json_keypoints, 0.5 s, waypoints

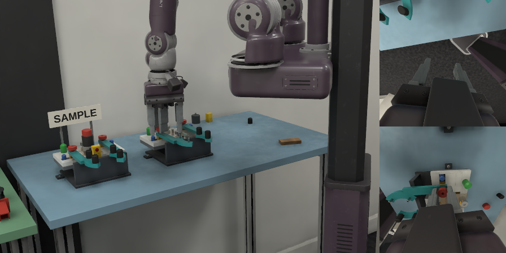R 435 -86 101, 1 0 -100, 85 -53 1, 24. L 300 182 180, 1 0 -100, -87 -50 -1, 60. Base. Camera -185 1296 527, 34 -90 -27, -94 -34 -5
{"right": {"points": [433.3, -86.1, 221.4, 416.4, -74.5, 101.2, 453.7, -97.6, 101.7]}, "left": {"points": [298.8, 181.8, 299.9, 265.2, 161.6, 179.6, 334.4, 201.4, 180.1]}, "base": [0.0, 0.0, 0.000]}

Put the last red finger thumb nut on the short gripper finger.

{"right": {"points": [433.6, -86.2, 220.4, 436.7, -76.0, 100.4, 433.8, -95.8, 100.3]}, "left": {"points": [298.8, 182.2, 299.9, 265.2, 162.0, 179.7, 334.3, 201.8, 180.1]}}
